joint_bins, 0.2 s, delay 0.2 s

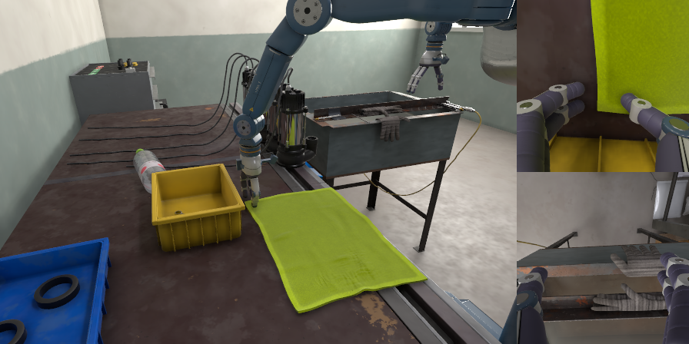R joints 117 0 66 0 -50 -90, 660 -225 245, 0 0 -100, 0 100 0, 126, tips 0 -75 146, 12 74 147, -12 74 147. L joints 95 55 68 -5 -24 -50, 393 607 20, 2 -1 -100, -100 0 -2, 42, tips 0 30 146, 12 -29 146, -12 -29 146. Torso joints 827. Camera -442 830 511, 87 -26 -42, -29 -96 -2

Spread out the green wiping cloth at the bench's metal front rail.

128 128 128 128 128 128 255 128 128 128 128 128 128 128 128 128 128 128 128 128 128 128 85 128 128 128 128 128 128 128 128 128 128
